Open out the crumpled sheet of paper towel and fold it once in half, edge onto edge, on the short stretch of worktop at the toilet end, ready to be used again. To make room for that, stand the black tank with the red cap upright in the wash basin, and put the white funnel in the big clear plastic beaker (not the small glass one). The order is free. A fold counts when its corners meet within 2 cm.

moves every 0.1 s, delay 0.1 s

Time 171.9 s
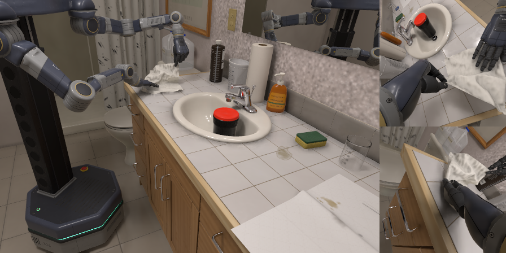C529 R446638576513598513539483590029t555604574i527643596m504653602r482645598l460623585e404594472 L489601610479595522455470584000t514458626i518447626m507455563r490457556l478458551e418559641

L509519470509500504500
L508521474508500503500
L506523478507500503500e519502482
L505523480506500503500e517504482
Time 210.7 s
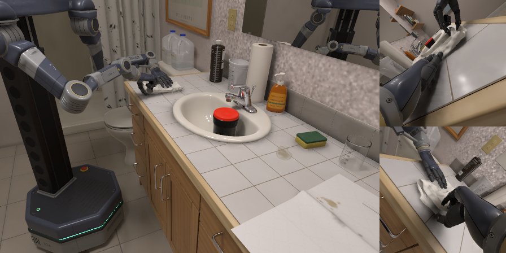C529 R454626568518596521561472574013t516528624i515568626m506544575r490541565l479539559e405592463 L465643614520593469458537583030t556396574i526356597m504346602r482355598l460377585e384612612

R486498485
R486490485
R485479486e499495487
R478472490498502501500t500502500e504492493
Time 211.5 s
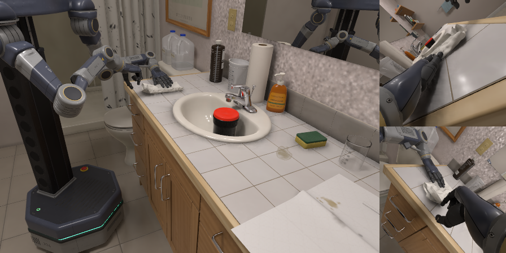C529 R437612559516597517567477571015t515525625i515568626m506544575r490540566l479539559e403592457 L465643614520593469458537583030t556396574i526356597m504346602r482355598l460377585e384613612

R480488503497504503500
R489494501
R496498499500501500500
hold
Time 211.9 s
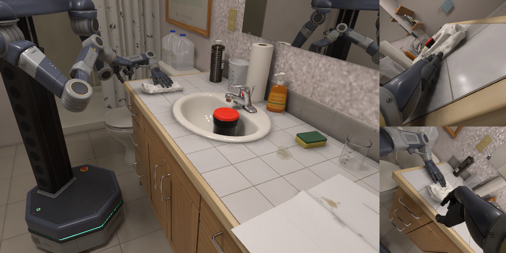C529 R429606560513598512573483567015t515526625i515568626m506544575r490540566l479539559e406590463 L465643614520593469458537583030t556396574i526356597m504346602r482355598l460377585e384613612

hold
hold
Rt515507499i499511501m500499504r500500501
Rt540524491i499539496m498509530r499500517l500499504
Rt549543476i504558485m496551550r496527548l496508529
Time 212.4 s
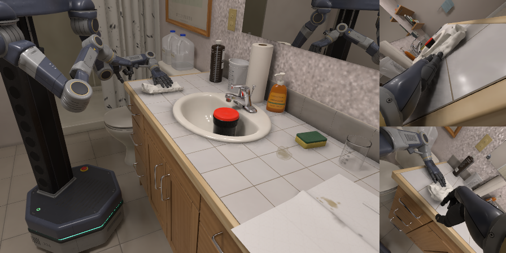C529 R429606560513598512573483566015t518527625i515570626m506544576r490540566l479539559e406590463 L465643614520593469458537583030t556396574i526356597m504346602r482355598l460377585e384613612

Rt534556462i510558473m495595531r492579545l488542544
R499499500t501556457i509534479m500592499r493597514l479576524
Rt489536472i507514488r496575483l484569500
Rt492515486i504507493l494539485
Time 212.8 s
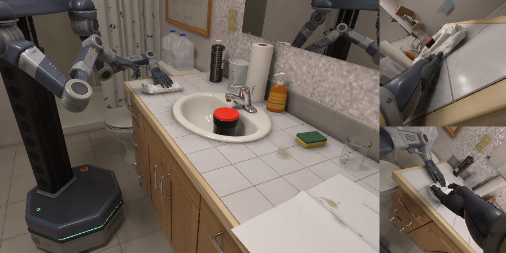C529 R429606560513598512573483566032t569586588i523637604m502631620r483611619l464579605e406590463 L465643614520593469458537583030t556396574i526356597m504346602r482355598l460377585e384613612

Rt494505497m501510490r500511490l500514488
R498500500t496502500l501507493 L499497499
R496503501498502502500l501505495 L500489498501500500500e503500498
R494506502497504504500t498501500i500500499m500501499 L501480497504500501500e506500497
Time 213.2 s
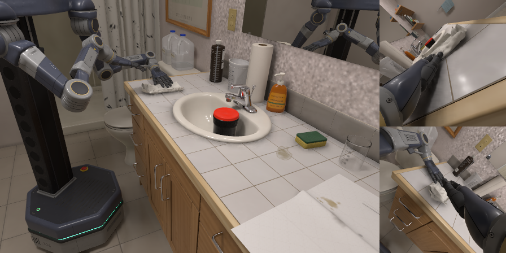C529 R429606560513598512573482566030t557603575i527644597m504652603r482645598l460620587e406590463 L465642614520593469458537583030t556396574i526356597m504346602r482355598l460377585e384613612

R492509503496506505500 L501475494507500503500
R490512504495507507500i500500499 L500473493509500504500
R489513505494508508500i501500500 L499476493508500504500
R490513506494508507500i500500501 L499482495506500504500
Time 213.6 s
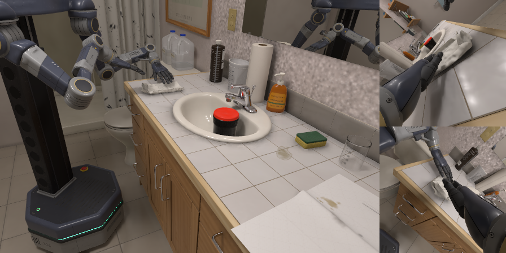C529 R425611561505600505579493561030t555604575i527644596m504653602r482645598l460623585e407590469 L466633612516596478457527586030t556396574i526356597m504346602r482355598l460377585e386612612

R494513506495508506500t501500500 L499490497504500502500
R497513505497507506500
R500511504498505504500t501500500e502498508 L499499499
R501508503498504503500t499500500i500501499
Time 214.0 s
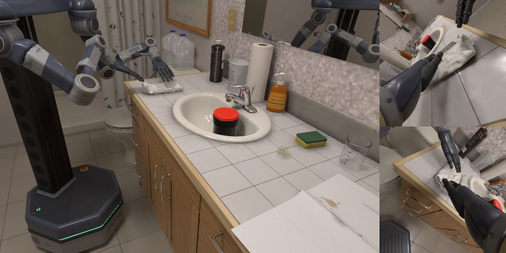C529 R422617563495600497586506551030t557604574i527644597m504653602r482645598l460623585e408590477 L466628611513598484456520587030t556396574i526356597m504346602r482355598l460377585e387611614

R501504502
R499501501500501500500
Ri500501499
hold
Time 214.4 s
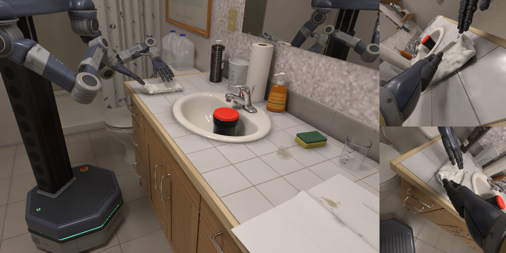C529 R423619564492600495588509547030t555604574i527645596m504653602r482645598l460623585e408589479 L466628611513598484456520587030t556396574i526356597m504346602r482355598l460377585e387611614

R499501499 L499500499
R499508502501500498500 L496506497
R499515506502500497500 L494512494
R498518505 L493514493
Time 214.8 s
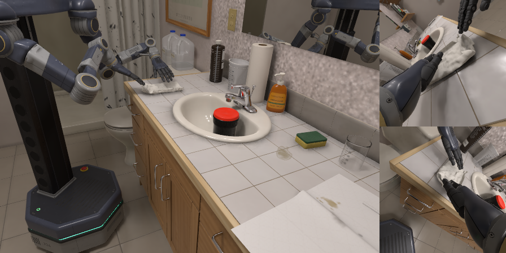C529 R423621565493600496588508547031t555604574i527645595m504653602r482645598l460623585e408590479 L465629610513598484456520587030t556396574i526356597m504346602r482355598l460377585e387612613

R497517502501500498500 L493514494
R497516500501500497500 L495512496
R497514499 L497510498
R497513499501500498500 L498509499e501503492
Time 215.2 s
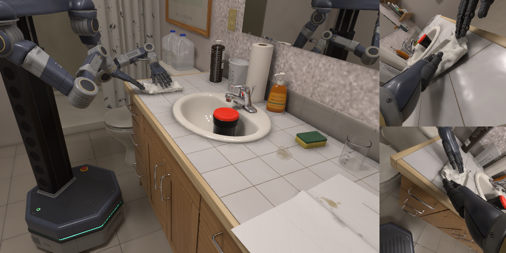C529 R422628566497600498588504547031t556604574i527645595m504653602r482645598l460623585e405594478 L463635608513598484456521587030t556396574i526356597m504346602r482355598l460377585e385614608

R498511499 L499508500e503503492
R499506499 L499504499
hold
L499500500
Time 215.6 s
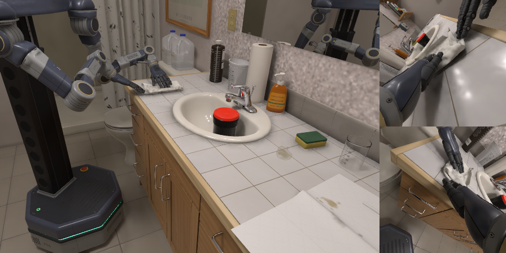C529 R422633566499600499588502547031t556604574i527645595m504654601r482645598l460623585e403596477 L463639608513598483456521587030t556396574i526356597m504346601r482355598l460377585e385616605

hold
Rm500498502
L498499502m500502502
L497499504
Rm500498503 L496500506m500502502
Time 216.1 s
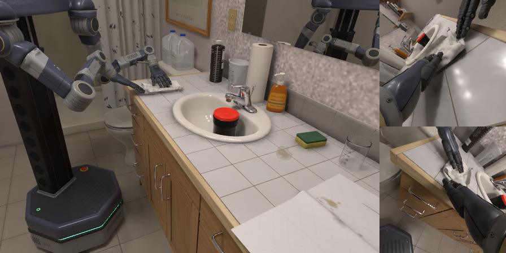C529 R422633566499600499588502547031t556604574i527645595m505654601r482645598l460623585e403596476 L463639608513598483456521587030t556396574i526356597m504346601r482355598l460377585e385616605

L496500506m501502502
Rm500497503 L496500505m501502503
Rm500497503 L497500505
L497499505
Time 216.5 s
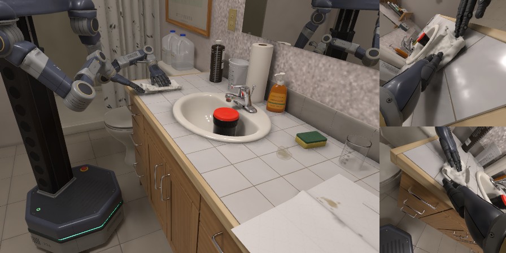C529 R422633566499600499588501547031t556604574i527645595m505654601r482645598l460623585e403596476 L461639611513598483456521587030t556396574i526356597m505345600r482355598l460377585e385615606

L497499505m500503504
Rm500497503 Lm500504504
L498500501
hold
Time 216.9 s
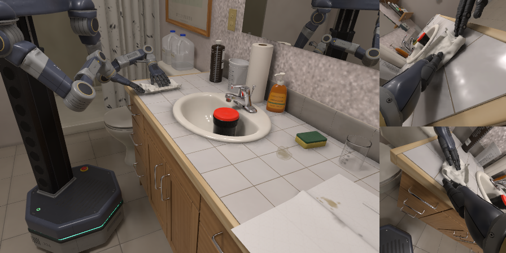C529 R422633566499600499588501547031t556604574i527645595m505654601r482645598l460623585e403596476 L461639613513598483456521587030t556396574i526356597m505346601r482355598l460377585e385615607

Rm500497504
Lm500503504
hold
Lm500504504
R499501500
L500499499
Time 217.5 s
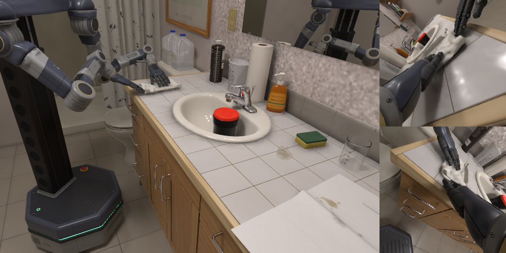C529 R422633566499600499588501547031t556604574i527645595m504654602r482645598l460623585e403596476 L460639613513598483456521587030t556396574i526356597m504346602r482355598l460377585e385615607

Rm500497503 L500491499
L501480499501500501500
L510470496503500503500m500499500
L521466493507501505500m500497497
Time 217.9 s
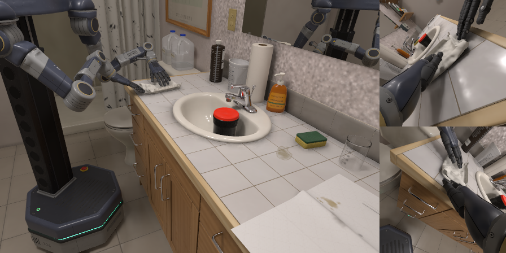C529 R422633566499600499588501547031t556604574i527645595m504653602r482645598l460623585e403596477 L461633613512598484455520587028t556396574i526356597m504350605r482355598l460377585e385614608

L529463490509501507500
L533462488510501508500
L535463487511502508500
Rm500497504 L535465485512502508500e548461521
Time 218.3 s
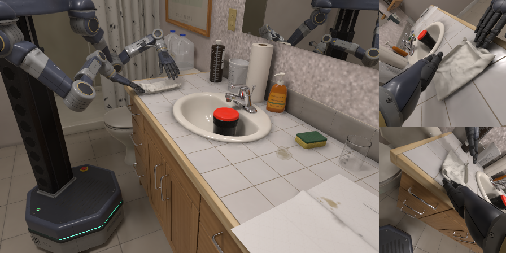C529 R422633566499600499588501547031t556604574i527645595m504653602r482645598l460623585e403596477 L475617609500600498456502590029t556396574i526356597m504347602r482355598l460377585e399605620

L531471481514502508500e545460514
L526479477515501508500e541460509
L521487474515501508500e538465500
L517492474515501508500e537471490
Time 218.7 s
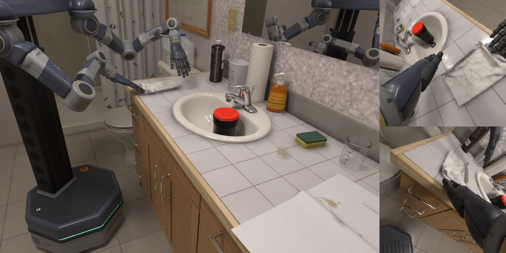C529 R422633566500600499588501547031t556604574i527645595m504654602r482645598l460623585e403596477 L488606601486597519460477588029t556396574i526356597m504347602r482355598l460377585e419587627

L515495474514502508500e535475484
L513496476513502507500
R498501499500500501500 L510497482510501505500
L507497488507500503500
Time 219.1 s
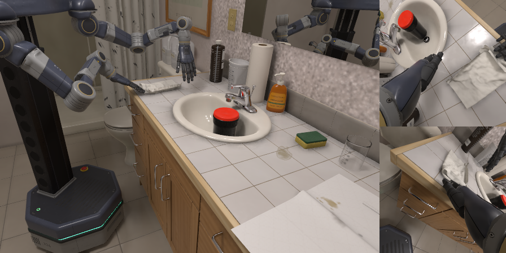C529 R422633566500600499588501547031t556604574i527645595m504654602r482645598l460623585e403596477 L495604591476589539466454582029t556396574i526356597m504347602r482355598l460377585e434576621

Rm500496503 L502498494
L499498498501500500500
hold
hold
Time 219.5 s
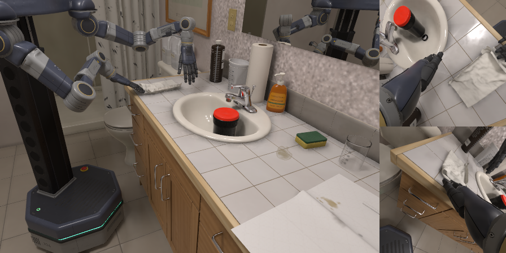C529 R422633566500600499588501547030t556604574i527645595m504653602r482645598l460623585e403596476 L496603590473586543467450580029t556396574i526356597m504347602r482355598l460377585e439573618

L499500499
Lt508506504i498504505m500506506r500501501
Lt522530519i495515515m499539523r501516513l500506506
Rm500497504 Lt515560537i491528522m500587512r504568520l504535519
Lt483583545i491532521m501595474r507597489l514572505
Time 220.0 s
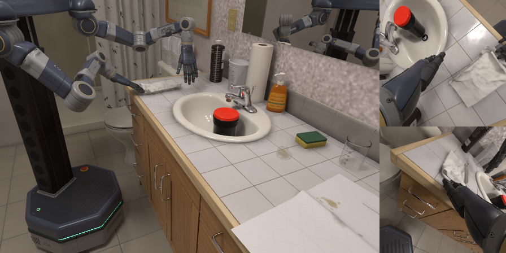C529 R422633566499600499588501547030t556604574i527645595m504653602r482645598l460623585e403596476 L496604590474586543467450580029t566404579i524361603m504359613r483360602l460378587e439573618

Lt446586531i495523512m502563453r506579454l517573472
Lt449558513m502522464l509545460
Lt468532499r501506477l506511469
Lt487512497m500501493r500501493l503500488
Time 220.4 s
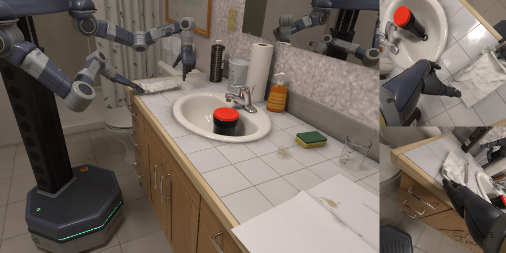C529 R422633566500600499588501547031t556604574i527645595m504653602r482645598l460623585e403596476 L496604590474586543467450580062t531501626i516393623m506455581r490460574l475461572e439573618

Lt492504498r500500496
Rm500498503 Lm500500497
hold
hold
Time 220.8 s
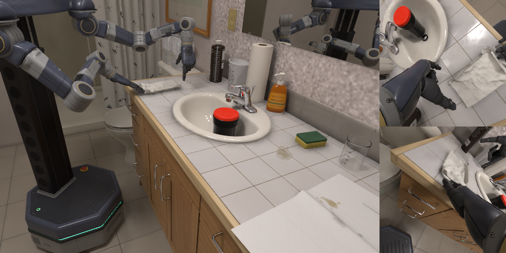C529 R422633566500600499588501547031t556604574i527645595m504653602r482645598l460623585e403596476 L496604590474586543467450580072t516512623i516394623m506456574r490460567l478461560e439573618

hold
hold
hold
hold
Rm501496504
hold
hold
Rm500497503
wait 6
Rm499497503
hold
hold
hold
Rm500497504
hold
hold
hold
hold
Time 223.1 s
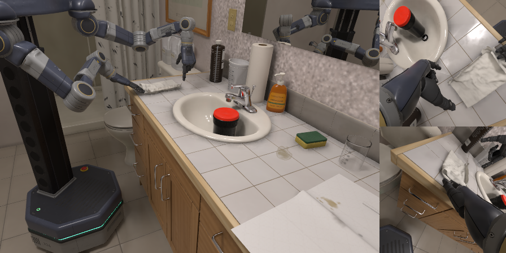C529 R422633566499600499588501547031t556604574i527645595m504653602r482645598l460623585e403596476 L496604590474586543467450580072t515512623i516394623m506456574r490460566l478461560e439573618

hold
hold
hold
Rm500497503
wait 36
Rm500497504
hold
hold
hold
hold
Rm500497503
hold
hold
hold
hold
hold
hold
hold
hold
hold
hold
hold
Rm500497503
hold
hold
hold
hold
hold
hold
hold
hold
hold
hold
hold
hold
hold
hold
hold
Rm500496504
hold
hold
Rm500497504
hold
hold
R499499499 Lt500498501i499502501
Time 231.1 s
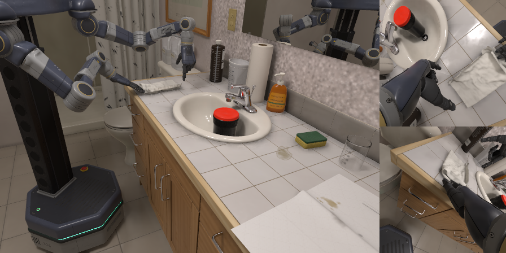C529 R422633566499600499588501547031t556604574i527645595m504653602r482645598l460623585e403596476 L496603590474586543467450580072t515512623i516394623m506456574r490460566l478461560e439573618

R498490499 L500502499501500500500t500484502i499516502
R499480499500499500500e508490502 L500504498502500501500t500482502i499518502
R508477507501496497500m500500499 L499505498
R520481515501493495500m500502497 L499505498502500501500t500490500i500510500
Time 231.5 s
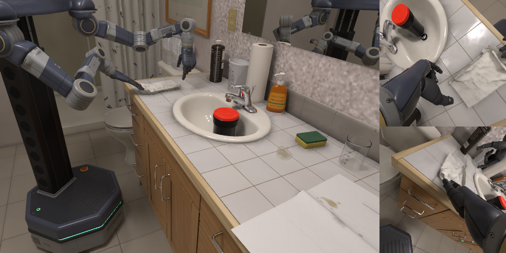C529 R422627567500600499587500549029t556604574i527645595m504650606r482645598l460623585e404595477 L496605589473585545467448579049t515497625i515410626m506456574r490460566l478461560e439573617

R529488523502490492500m500503497 L500506499t500488500i500511500
R534495527503488491500m500502498 L500506498502500500500t500488500i500511500
R535501528503489491500e508489510 L500506498502500500500t500490500i500511500
R533506527504491492500e506491512 L500505498502500501500t500491500i500513500
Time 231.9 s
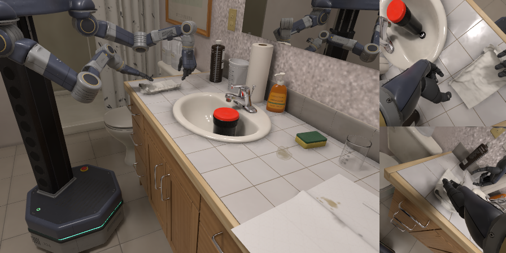C529 R436624578511599503578490561031t556604574i527645595m504653602r482645598l460623585e408589481 L497608589472584547468446578029t515484625i515423626m506456574r490460566l478461560e439573616

R532512526504493493500e502494514 L499505498502500501500t500491500i500506500
R530515525504494494500 L499505498502500500500t500495500i500506500
R526516522504495495500 L499506498502500500500t501497499i501507499r500500499l501500499
R521516518503496496500 L500506498502500501500t500497500i500503500l501500500
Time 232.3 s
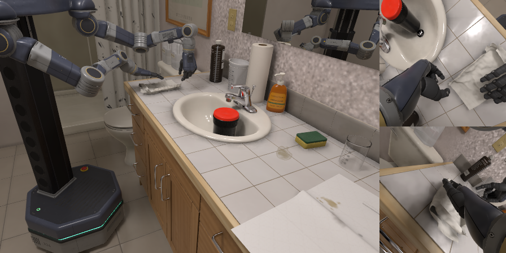C529 R450629590519598509570480569031t556604574i527645595m504653602r482645598l460623585e410585487 L497611588471582549468443576015t515475625i515433626m506456574r490460566l478461560e440574615

R512517511502497497500 L500505498502500501500t500495499i500505499l501500500
R504519504 L500505498502500500500t501490498i501508498m500500497r500499498l500499498
R501519500 L499506498502500500500t500499500i500499500m499500500r500499500l500499500
R499515500 L499507498502500501500m500500501r500500501l500500501
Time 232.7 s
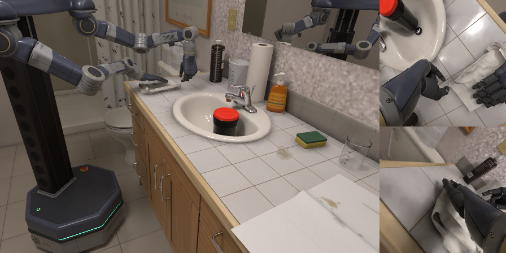C529 R455637594521597512567477571031t556604574i527645595m504653602r482645598l460623585e408586492 L498613588470580552469441574004t516468623i516441624m506456573r490460565l479461558e441574614

R499508500 L498509501502500501500
L497510503
L497510505t500501500
L496509506
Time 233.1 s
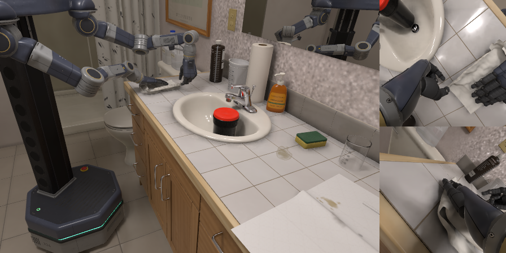C529 R455640594522597513567476570031t556604574i527645595m504654601r482645598l460623585e407588493 L497618589469579553470439573010t515471624i515436625m506456574r490460566l479461560e440576613

L495509506
Rm500498502 L495509506
L495508506
Rm500498503 L496506505
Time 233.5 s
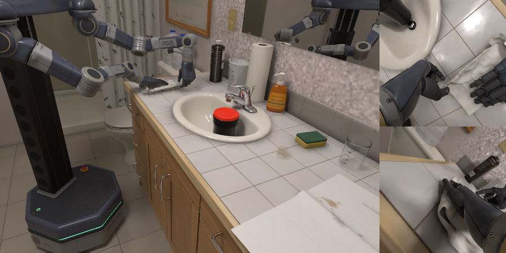C529 R455640594522597513567476570031t556604574i527645595m504654601r482645598l460623585e407588493 L495622592469579553470439573010t515471624i515435625m506456574r490460566l479461560e438579614

L497503502
hold
Rm500497503
Rm500497503
L499499500t500496500i500504500
Lt500495500i500505500
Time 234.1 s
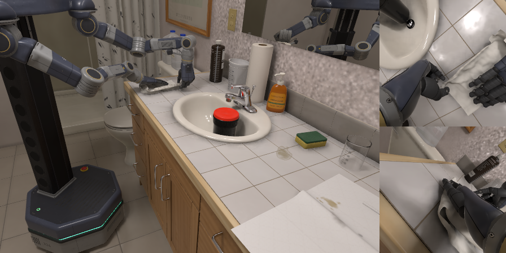C529 R455640594522597513567476570031t556604574i527645595m504654601r482645598l460623585e407588493 L495624593469579553470439573010t515471624i515435625m506456574r490460566l479461560e437580615

Rm500497504 Lt500495500i500505500
Lt500496500i501505500
Lt500496500i501505500
Lt500496500i501505500
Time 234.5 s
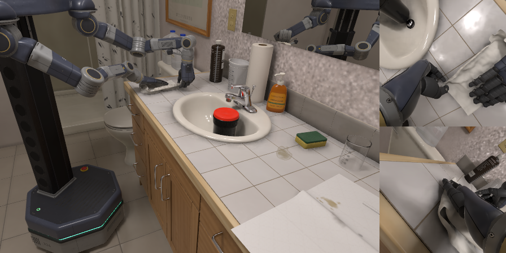C529 R455640594522597513567475570031t556604574i527645595m504654601r482645598l460623585e407588493 L495624593469579553470439573002t515466624i516441626m506456574r490460566l479461560e437580615

Lt500496500i501505500
Rm500496504 Lt500496500i501505500
Lt499496500i500505499
Lt499495500i500506498
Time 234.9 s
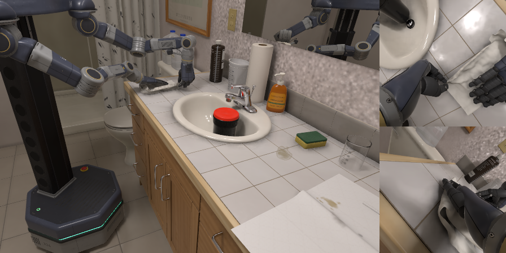C529 R455640594522597513567475570031t556604574i527645595m504654602r482645598l460623585e407588493 L495624593469579553470439573000t515462625i517447626m506456574r490460566l479461560e437580615

Lt500493499
Lt500494499i500502499
Lt501492497i501507498m500500499r500500499l500500499
Lt501488496i502513496m500500497r500500497l501500497
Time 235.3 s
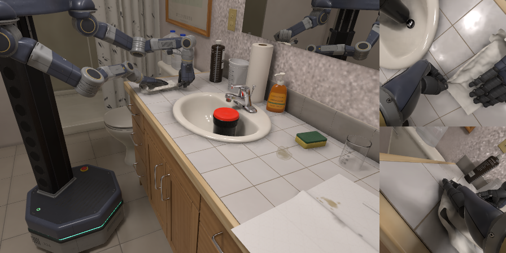C529 R456640594522597513567475570031t556604574i527645595m504654602r482645598l460623585e407588493 L495624593469579553470439573000t514460625i516446626m506456574r490460566l479461560e437580615

Lt502485494i503516494
Lt502484494i503516494m500500497r500500497l501499497
Lm500500497r500500497l501500497
Lm500500497r500500497l500500498
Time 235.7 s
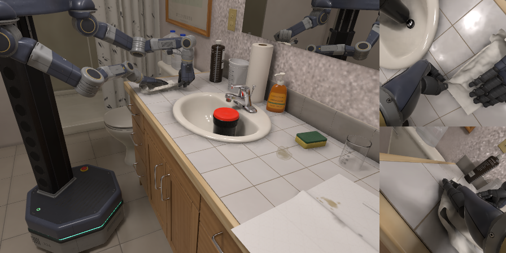C529 R456640594522597513567475570031t556604574i527645595m504654602r482645598l460623585e407588493 L495624593469579553470439573000t515460625i517447626m506456571r490460563l479461557e437580615

Rm501496504 Lm500500497r500500497l500500498
Lm500500497r500499497l500500498
Lm500500497l500499498
Lm500500497r500499498l500499498
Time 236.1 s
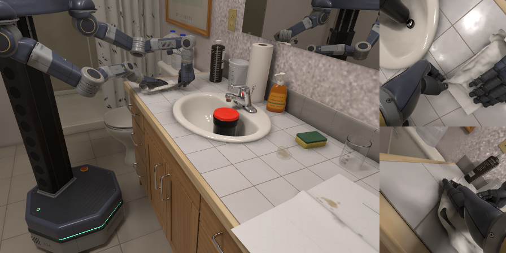C529 R456640594522597513567475570031t556604574i527645595m504653602r482645598l460623585e407588493 L495624593469579553470439573000t515460625i518447626m506456567r490460560l479460554e437580615

Lm500500497r500499498
Rm500496505 Lm500499498l500499499
Lm500499498r500499499l500499499
hold
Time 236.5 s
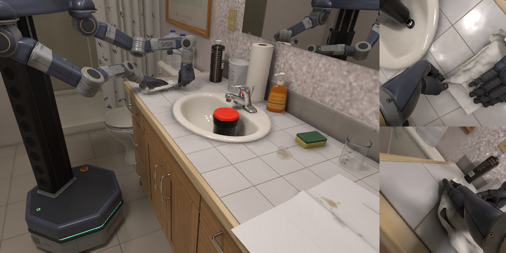C529 R456640594522597513567475570031t556604574i527645595m505653602r482645598l460623585e407588493 L495624593469579553470439573000t515460625i518447626m506455563r490459557l478459552e437580615

Lr499499499
Rm500496504 Lr499499499
hold
L499498500503500501500
L499496500506500502500
L499493500509500503500
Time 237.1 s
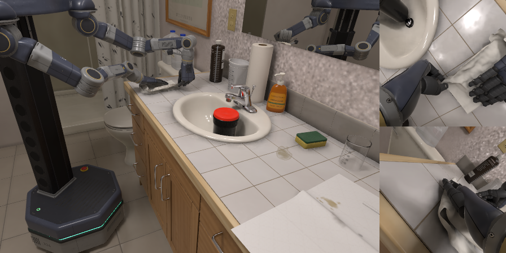C529 R456640594522597513567475570031t556604574i527645595m504653602r482645598l460623585e407588493 L495623593468577556471436571000t515460625i518447626m506455562r490458556l478458551e437579615

L498491501512500504500
L498490502514500505500
L498490502515500506500
L497491503514500506500
